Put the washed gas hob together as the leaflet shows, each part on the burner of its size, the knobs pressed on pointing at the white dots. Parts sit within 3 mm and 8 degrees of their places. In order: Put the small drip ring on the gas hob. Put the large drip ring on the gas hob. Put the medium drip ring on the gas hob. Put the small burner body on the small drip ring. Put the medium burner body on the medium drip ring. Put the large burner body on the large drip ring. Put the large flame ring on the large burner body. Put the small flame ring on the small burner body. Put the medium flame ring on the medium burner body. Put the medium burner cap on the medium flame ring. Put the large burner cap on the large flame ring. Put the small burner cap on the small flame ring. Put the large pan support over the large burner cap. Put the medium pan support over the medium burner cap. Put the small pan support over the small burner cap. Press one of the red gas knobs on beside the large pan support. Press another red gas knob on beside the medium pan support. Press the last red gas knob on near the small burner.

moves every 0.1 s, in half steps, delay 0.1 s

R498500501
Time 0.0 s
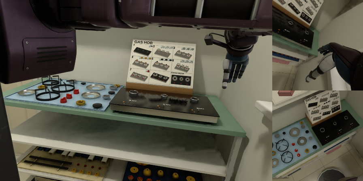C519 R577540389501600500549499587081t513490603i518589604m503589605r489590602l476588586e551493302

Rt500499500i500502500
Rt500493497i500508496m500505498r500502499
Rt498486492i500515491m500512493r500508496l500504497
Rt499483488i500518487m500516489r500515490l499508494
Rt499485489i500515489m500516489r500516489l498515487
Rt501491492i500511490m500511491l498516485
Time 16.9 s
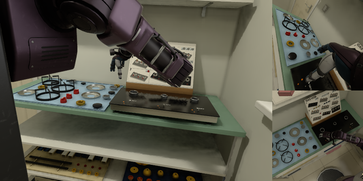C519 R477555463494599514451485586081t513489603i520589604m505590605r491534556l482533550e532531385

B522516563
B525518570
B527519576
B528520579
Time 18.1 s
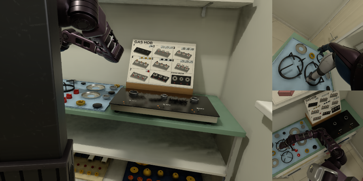C519 R382556500487599507409485540081t513489603i520589604m505590605r491534556l482533550e473531470

R501498494 B518513552
B515510542
B512507532
B507504520
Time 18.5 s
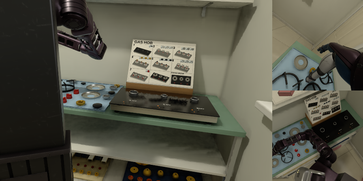C519 R357556499486599505404485525081t513489603i520589604m505590605r491534556l482533550e451531483

B503502510
hold
hold
hold
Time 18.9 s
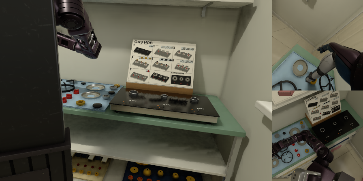C519 R352556498486599505403485522081t513489603i520589604m505590605r491534556l482533550e446531486

hold
hold
hold
hold
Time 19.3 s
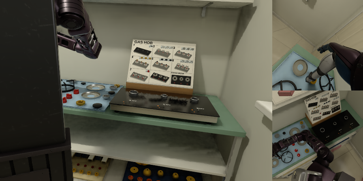C519 R352556498486599505403485522081t513489603i520589604m505590605r491534556l482533550e446531486

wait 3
R499506498e500506500
R499520498e500520500
R499538498e500538500
R497552497e502550499
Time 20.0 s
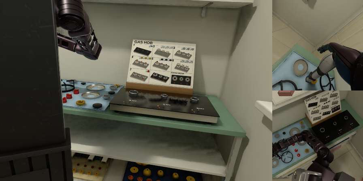C519 R352558498486599505403485522081t513489603i520589604m505590605r491534556l482533550e446532486

R497560497e500554497
R499556496e500552497
R500548497e502548499
R499542498e500546500
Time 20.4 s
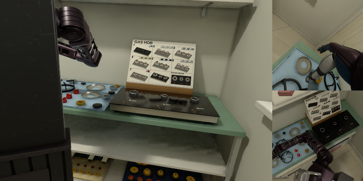C519 R352569498486599504403485522081t513489603i520589604m505590605r491534556l482533550e446542486

R499542498e500544500
R497542497e500544500
R497534497e500540503
R499520498e498528504
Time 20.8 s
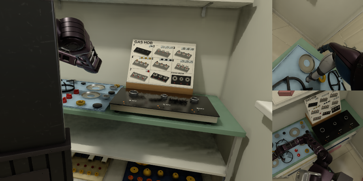C519 R352577498486599505403485522081t513489603i520589604m505590605r491534556l482533550e446551486

R499506498
hold
hold
hold
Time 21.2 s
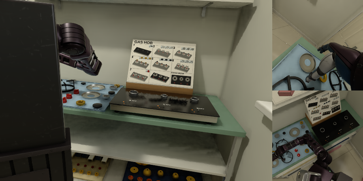C519 R352579498486599505403485522081t513489603i520589604m505590605r491534556l482533550e446554486

hold
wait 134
R500512500t500507502i500493501m500495500
R500526503t500511502i500487501m500489500
R499538506i500491501m500488500
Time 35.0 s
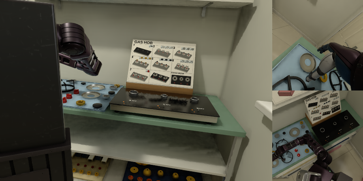C519 R352580498486599505403485522081t513492604i520585605m505587605r491534556l482533550e446554486

R498542507500502500500t500511500i500491500m500488500
R498546507t500510500i500490500m500488500
R498546507t500510500i500489500m500488500
R499546506t500512500i500488500m501488500
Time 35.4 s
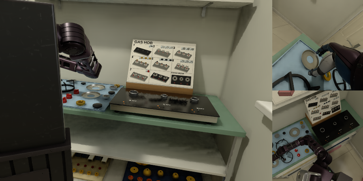C519 R352588500486599504404485522053t513506605i520571605m505572605r491534556l482533550e446558484

R499542506t500510500i500488500m501488500
R498534504503502500500t500510500i500488500m500488500
R498526501t500510500i500494500m500495500
R500514500t500506500i500495500m500495500
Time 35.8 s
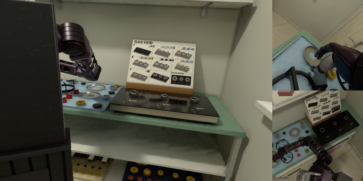C519 R352596501486599505404485523027t513518605i520557606m505557606r491534556l482533550e446561482

R499506498500500500500t501511497i499493498m500493498r500500499l500500499
Rt500503500i500498500m500497500r500501500l501500500
Rt501514496i499493498m499494497r500500499l500500499
Rt499499501i501502501m500502501r500500501l500500501
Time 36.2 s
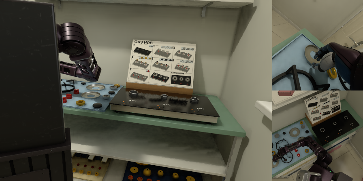C519 R352598502486599505404485523013t513526604i519552605m505552605r491534555l482533550e446561481

R497502497
R497506497
R497514497
R497518497
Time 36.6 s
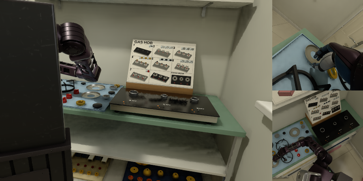C519 R352598502486599505404485523014t512526604i520553605m505553605r492534556l482533551e446562481

R497520497
R497518497
R496516498
R497512500
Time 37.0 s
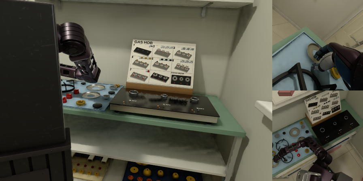C519 R351602501486599505404485523015t512526604i520553605m505554605r492534556l482533551e446563480

R499508498
hold
hold
Rt501499500
Rt501505500i500494500m500495500
